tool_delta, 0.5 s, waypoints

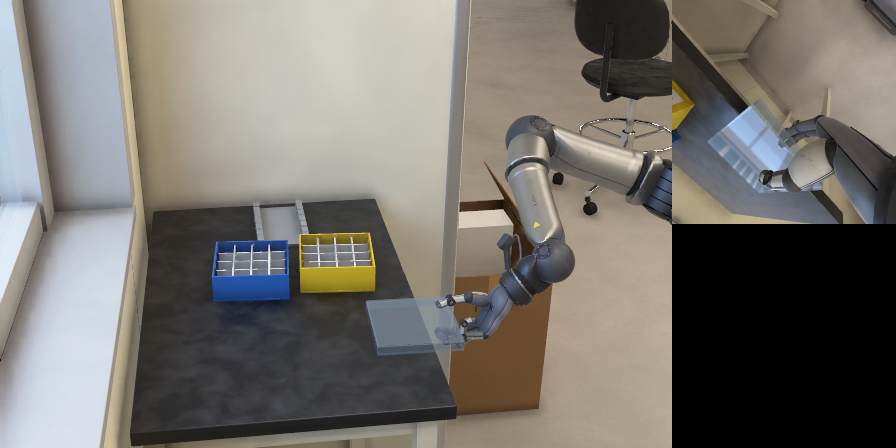R 172 827 1322, -99 4 -12, 4 100 1, 41, tips 13 12 104, 20 66 105, 5 66 105, -8 34 55. Base. Camera 845, 0 44 90, 100 0 0

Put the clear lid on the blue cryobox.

R500501501500500500485t500508500i500491500m500492500r500500500 B500500500
